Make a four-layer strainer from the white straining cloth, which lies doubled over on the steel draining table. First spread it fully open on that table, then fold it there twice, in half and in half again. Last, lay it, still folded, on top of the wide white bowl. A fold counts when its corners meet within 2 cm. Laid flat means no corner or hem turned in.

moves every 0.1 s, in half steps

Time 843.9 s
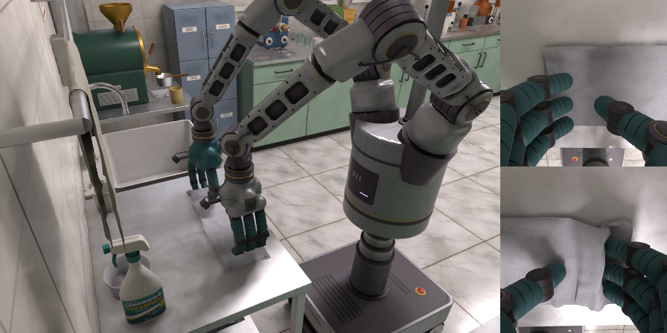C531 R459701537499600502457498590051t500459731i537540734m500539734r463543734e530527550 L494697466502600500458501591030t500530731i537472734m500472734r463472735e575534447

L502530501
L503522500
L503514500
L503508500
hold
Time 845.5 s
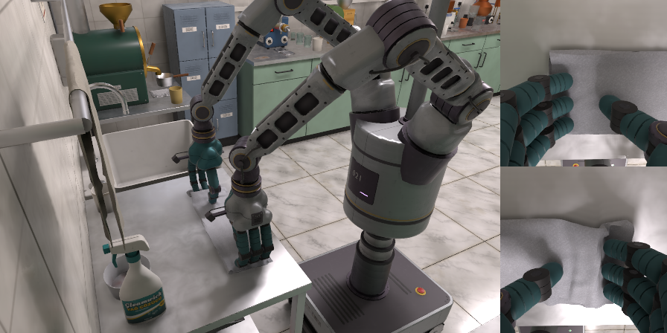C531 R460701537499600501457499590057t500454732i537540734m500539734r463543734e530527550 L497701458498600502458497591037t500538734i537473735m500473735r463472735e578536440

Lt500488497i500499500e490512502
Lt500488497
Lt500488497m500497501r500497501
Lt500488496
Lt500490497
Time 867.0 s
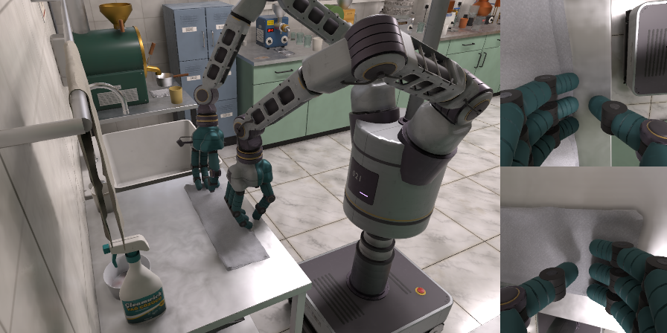C531 R460699548500595469456528586015t500477732i537520735m500520735r463517734e520523593 L501701502501600501594499535013t500522732i537481734m500480734r463481734e569544446

R500490503 Lt500501500
R500480503
R500472500t500497500i500503500m500503500r500511502 Lm500495502
R498466496503500500500t500492500i500508500m500508500r500512500 Li500494502
R496466489504500498500t500486500i500513500m500514500r500508498
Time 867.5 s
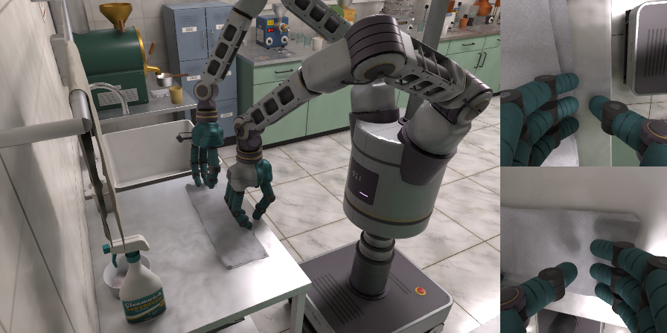C531 R459694549499595470456527586020t500475732i537523735m500523735r463532737e523520593 L501701502501600501594499535014t500523732i537481734m500480734r463481734e569544446

R491466479508500497500t500485500i500515500m500515500r500507497
R486464477511500496500r500503498
R482462469515500495500
R478462465515500495500 L504508498
R474460456518500494500
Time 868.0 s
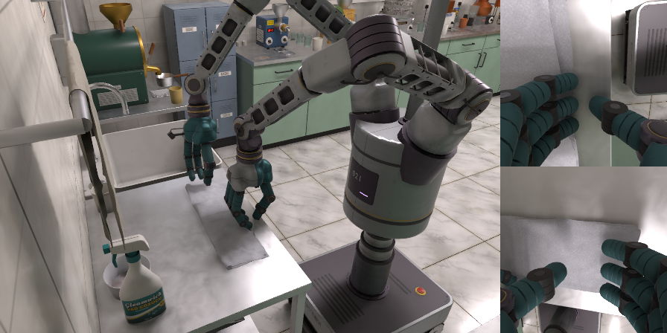C531 R455685542503598478458521588049t500460732i537538735m500538735r463538735e526518579 L501701502501600501594499535014t500523732i537480734m500480734r463481734e569544446

R473462458521500494500 L504508498
R484474470 Lm500495503
hold
Lt500499500
R503498500 Li500495503
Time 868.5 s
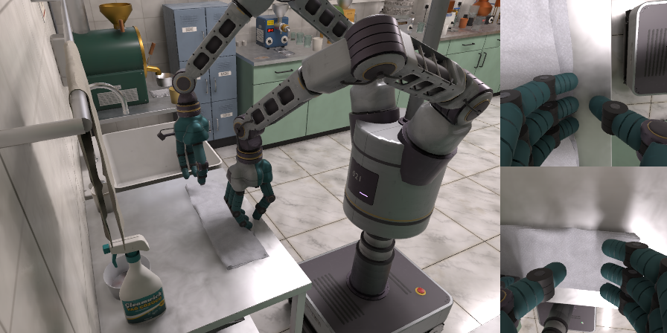C531 R451681537506599487458514590050t500460732i537538735m500538735r463538735e528520567 L501701502501600501594499535014t500523732i537480734m500481735r463481734e569544446

hold
R501496498
hold
R500498500
hold
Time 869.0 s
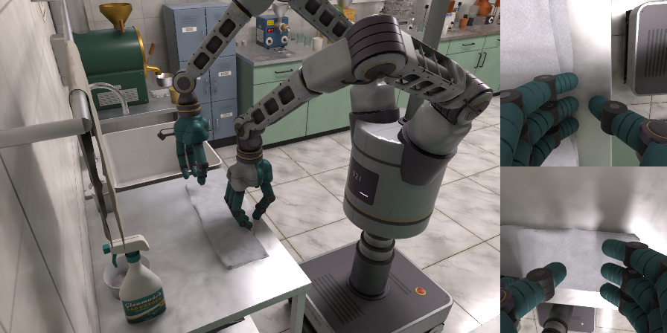C531 R451681537506599487458514590050t500460732i537538735m500538735r463538735e528519567 L501701502501600501594499535013t500522732i537480735m500481735r463481734e569544446

R501498498 Lt500501500m500494502
Li500496502
hold
L504504498
L504492498
L505482497i500496501
L505470497m500498500
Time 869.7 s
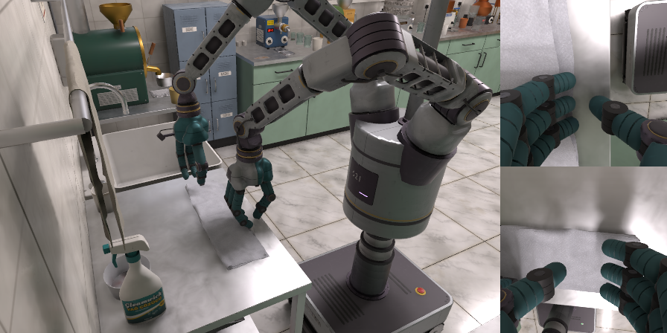C531 R451681537506599487458514590050t500460732i537538735m500538735r463538735e528520567 L502699502502600501594498535019t500523732i537476736m500475737r463481734e569543446

R505496497t500494500i500505500m500505500r500505500 L514462491i500502498m500503498
R508496494t500489500i500511500m500511500r500511500 L525458477i500504498m500505498e528480477
R511498491t500485500i500514500m500514500r500514500 L540458463e540474466
R513498488t500489500 L550458451e550470464
R515500486 L556460448i500501500e556468463
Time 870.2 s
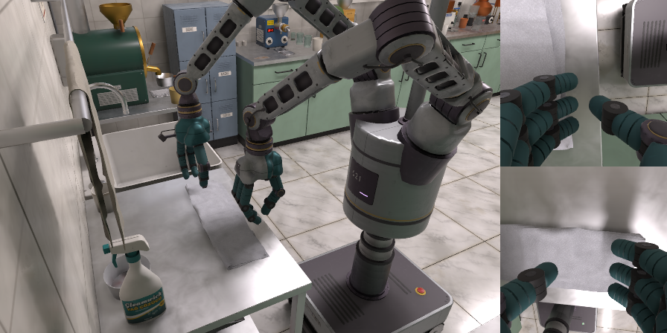C531 R453681535506599487458514590077t500446732i537552735m500552735r463551735e528519566 L510689493501600500594499535015t500523732i537480734m500480735r463481734e579534441

R516500485 L558466445e556472463
R519500482502500501500 L560470443e556472466
R522502474504500501500 L565474440500498497500e560472467
R530502465507500504500 L572474435500496497500e566472467
R534502458509500505500 L577474432500496497500
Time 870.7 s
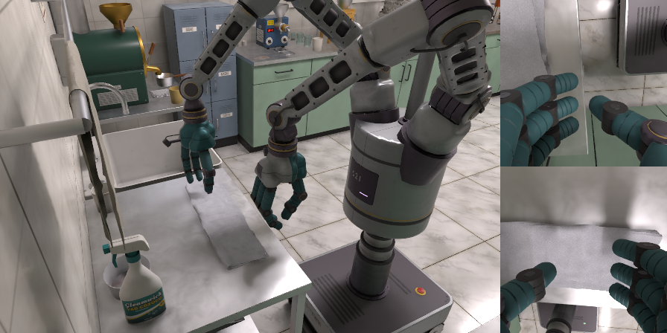C531 R458682528505599490458511590079t500445732i537553735m500552735r463552735e531518560 L526682478500600500593500536015t500523732i537480735m500480735r463481734e597523433

R536502455510500506500 L580476429500494497500
R536504452512498505500 L584478427500494497500
R536504452512498505500 L584480427498494499500e581472480
R534504455510500506500 L585482426498494499500
R533506459509500505500 L584486427500494497500
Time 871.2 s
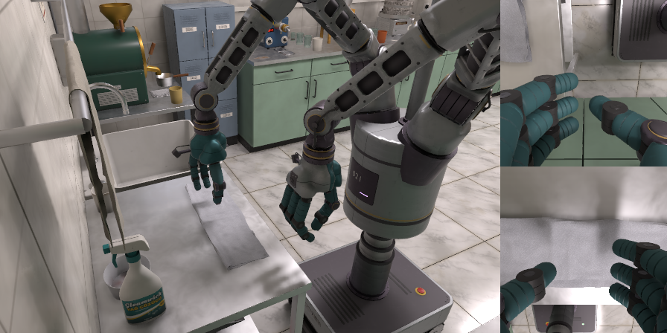C531 R467684516500600500458500591079t500445732i537553735m500552735r463552735e540518545 L548677458499600500591501541015t500523732i537480735m500480735r463481734e621512428

R529504464507500504500 L583488429500496497500
R522504471506500502500 L582492433
R517504478 L579494433e563486494
R513504485 L578496435
R510504488 L575498438
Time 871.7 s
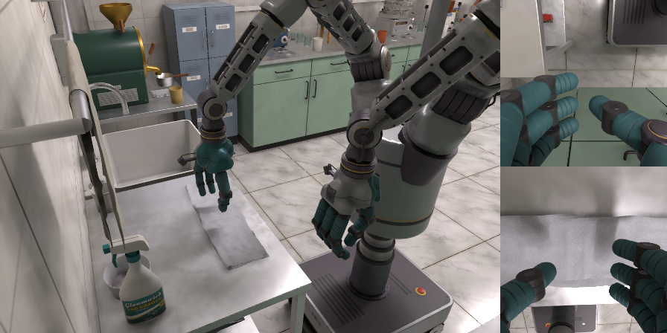C531 R472686509499600504458496591079t500445732i537553735m500552735r463552735e546519535 L568676439499600500591501542015t500523732i537480735m500480735r463481734e641505428

R510502488 L574498439
R509502489 L574500439
R508502491 L574502439
R507502492 L574502439e543498500
R505502494 L574504439e541500499
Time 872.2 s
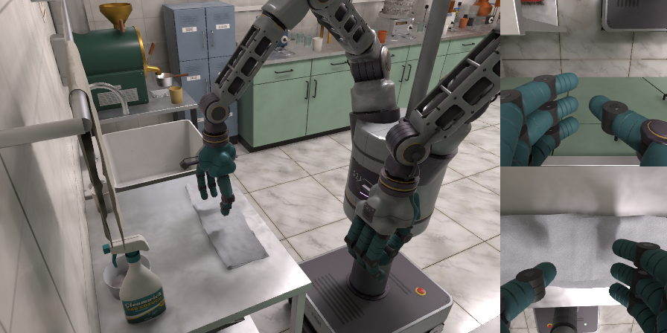C531 R473688506499600503458496591079t500445732i537553735m500552735r463552735e547520533 L587677422499600501591501542015t500523732i537480735m500480735r463481734e655501431

R504502498 L574506439e537502497
R503500500 L556504456
L528500480
L507496498
hold
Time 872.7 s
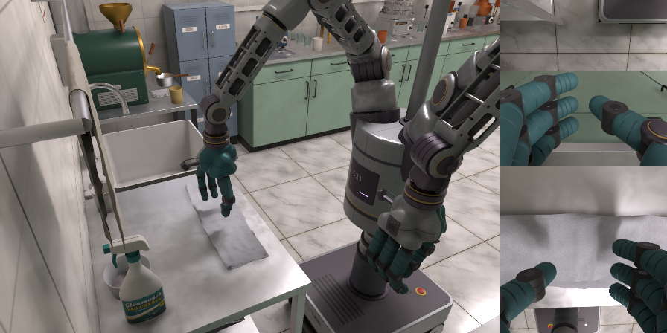C531 R474688505499600503458496591079t500445732i537553735m500552735r463552735e547521533 L596678414499600500591500542015t500523732i537480734m500480735r463481734e662501431

hold
hold
hold
R502496507 L500496506
L499496507
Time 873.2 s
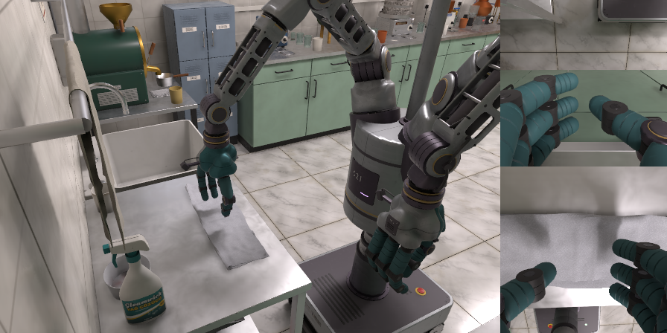C531 R474688505499600503458496591079t500445732i537553735m500552735r463552735e547520533 L597678415500600500591500542015t500523732i537480734m500480735r463481734e661501431

hold
hold
hold
R503516500
R501534498502502501500
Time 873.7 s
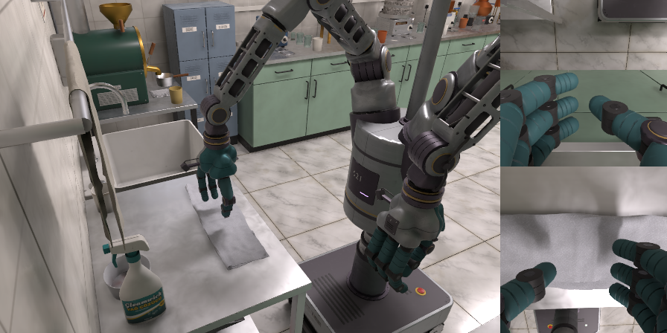C531 R474690505499600503458496591079t500445732i537553735m500552735r463552735e546521533 L596678415500600500591500542015t500523732i537480734m500480735r463481734e661501431

R503542500502504501500
R504534498500504500500
R504528501
R502522501499502502500
R500518503
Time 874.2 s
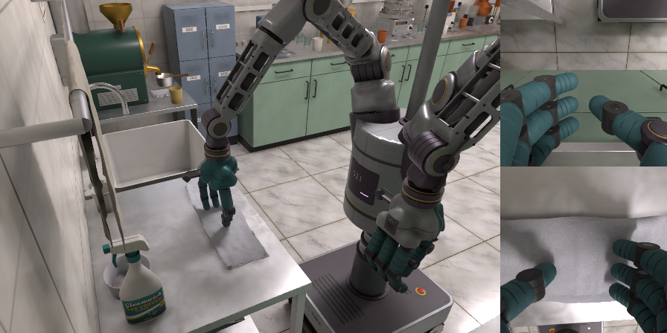C531 R474699505499600504461496592079t500445732i537553735m500552735r463552735e544527529 L596678415500600500591500542015t500523732i537480734m500480735r463481734e661501431

R500514503
R500512503
R502512504
hold
R502510504t500498501
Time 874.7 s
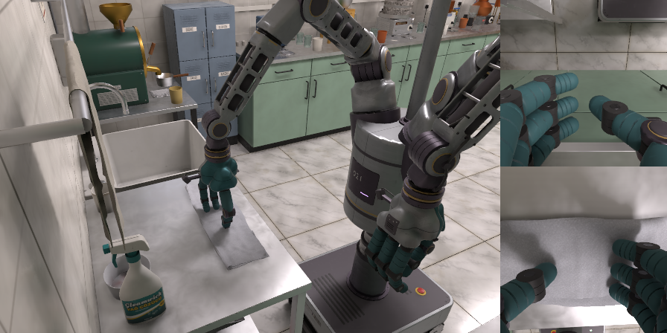C531 R474701504499600502461498592078t500446731i537553735m500552735r463552735e542528530 L596678415500600500591500542015t500523732i537480734m500480735r463481734e661501431

hold
Rt500497501
Rt500501501i500497500m500497500r500497500
Rt500504501i500495500m500495500r500495500
Ri500495500m500495500r500495500
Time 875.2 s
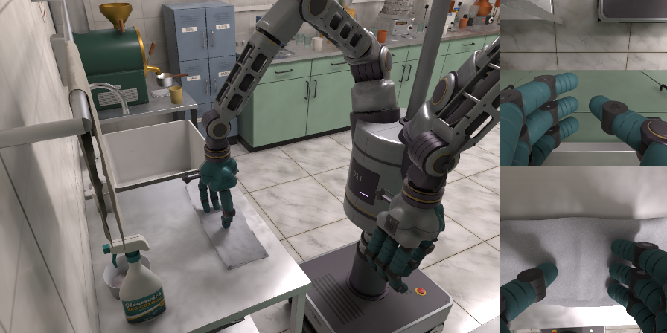C531 R474701504499600501461498592074t500447731i537550735m500550735r463549735e541528531 L596678415500600500591500542015t500523732i537480734m500480735r463481734e661501431

Rt500504501i500495500m500495500r500495500
Rt500504501i500495500m500495500r500495500
Rt500505500i500495500m500495500r500495500
Rt500505500i500495500m500495500r500495500
Rt500505500i500495500m500495500r500495500
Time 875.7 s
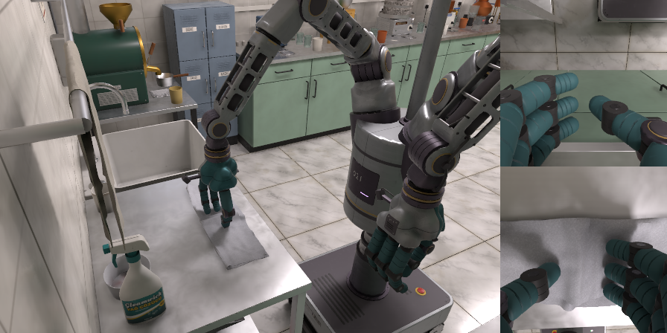C531 R474701504499600501461498592063t500452732i537543735m500542735r463542735e541528531 L596678415500600500591500542015t500523732i537480734m500480735r463481734e661501431

Ri500495500m500495500r500495500
Rt500504500i500495500m500495500r500495500
Rt500504500i500495500m500495500r500495500
Rt500504500i500495500m500495500r500495500
Ri500495500m500495500r500495500
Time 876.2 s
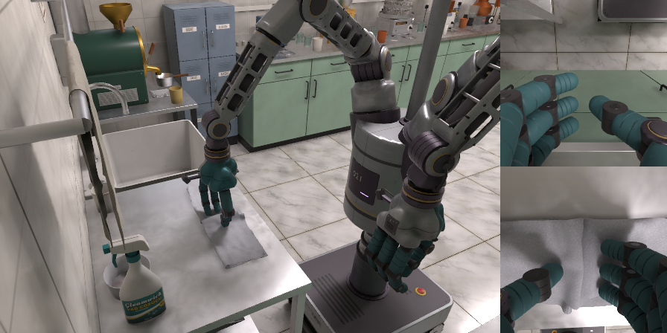C531 R474701504499600502461498592052t500455731i537535735m500535735r463535735e542528531 L596678415500600500591500542015t500523732i537480734m500480735r463481734e661501431

Rt500504501i500495500m500495500r500495500
Ri500495500m500495500r500495500
Rt500503501i500495500m500495500r500495500
Rt500504501i500495500m500495500r500495500
Rt500504500i500495500m500495500r500495500
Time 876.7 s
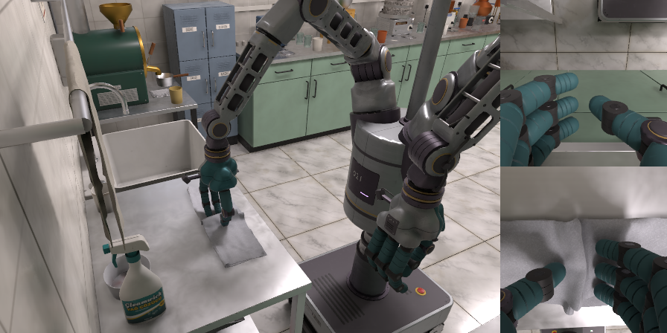C531 R474701504499600502461498592040t500460732i537528735m500528735r463528735e542528530 L596678415500600500591500542015t500523732i537480735m500480735r463481734e661501431

Rt500504500i500495500m500495500r500495500
Rt500504500i500495500m500495500r500495500
Ri500495500m500495500r500495500
Rt500503501i500495500m500495500r500495500
Rt500503501i500495500m500495500r500495500
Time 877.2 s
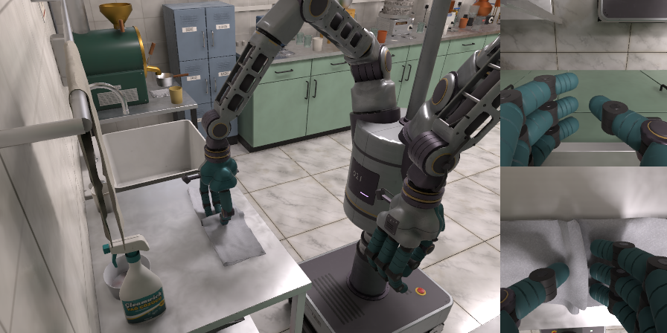C531 R474701504499600502461498592028t500465731i537521735m500521735r463520735e542528530 L596678415500600500591500542015t500523732i537480734m500480735r463481734e661501431

Rt500503501i500495500m500495500r500495500
Rt500503501i500495500m500495500r500495500
Rt500503501i500495500m500495500r500495500
Rt500503501i500495500m500494500r500495500
Rt500503501i500495500m500494500r500495500
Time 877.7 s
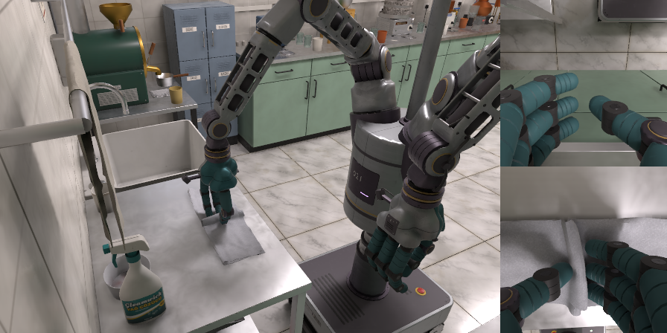C531 R474701504499600502461497592015t500470731i537514735m500513735r463513735e542528530 L596678415500600500591500542015t500523732i537480734m500480735r463481734e661501431

Rt500503501i500494500m500494500r500495500
Rt500503501i500494500m500494500r500495500
Rt500503501i500494500m500494500r500495500
Rt500503501r500495500
Rt500499501i500499500m500499500r500499500
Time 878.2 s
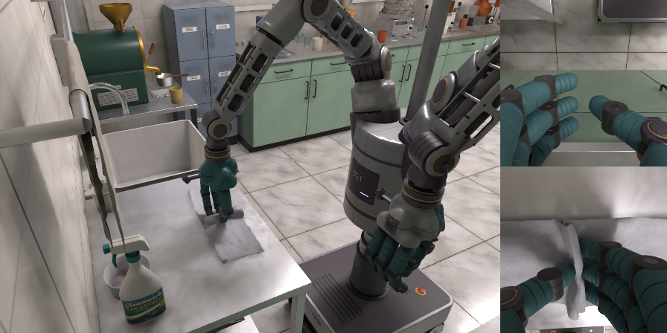C531 R474701504499600502461497592003t500475731i537506735m500506735r463506735e542528530 L596678415500600500591500542015t500523732i537480734m500480735r463481734e661501431

Rt500503499i500497499m500497498r500498499
Rt500507498i500496498m500495498r500496498
Rt500509498i500494498m500494498r500495498
Rt500508498m500494498
hold
hold
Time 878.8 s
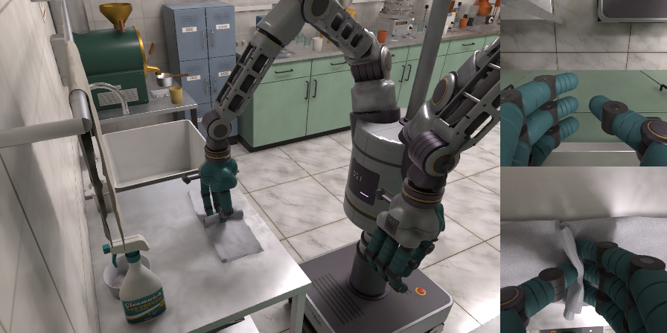C531 R474701504498600503461497592000t500477731i537500733m500506735r463501733e542529529 L596678415500600500591500542015t500523732i537480734m500480735r463481734e661501431

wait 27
R502508507
R502502507
R502496507
R502484504
R503470503r500499500
R503454503
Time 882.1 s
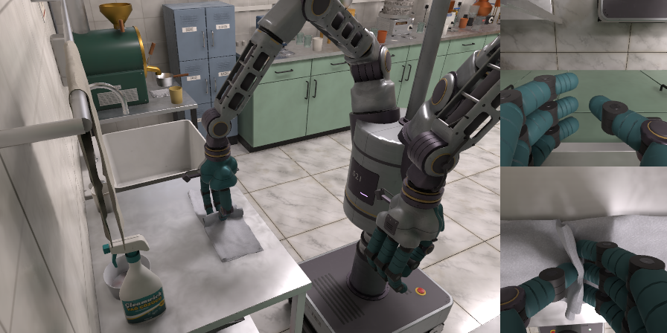C531 R474698504498600503461496592000t500478731i537500733m500506735r463501733e544527529 L596678415500600500591500542015t500523732i537480734m500480735r463481734e661501431

R502444504500498500500
R500430503498498499500
R499420502497498497500
R500408503495498496500
R500408503495498496500
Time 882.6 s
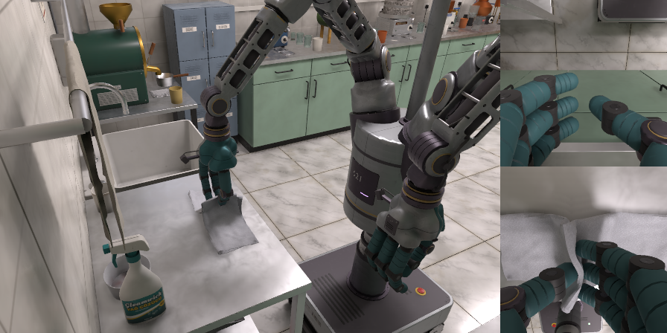C531 R474680505499600501459499591000t500478731i537500733m500506735r463501733e550515537 L596678415500600500591500542015t500523732i537480734m500480735r463481734e661501431

R500438503
R500476503
hold
hold
hold
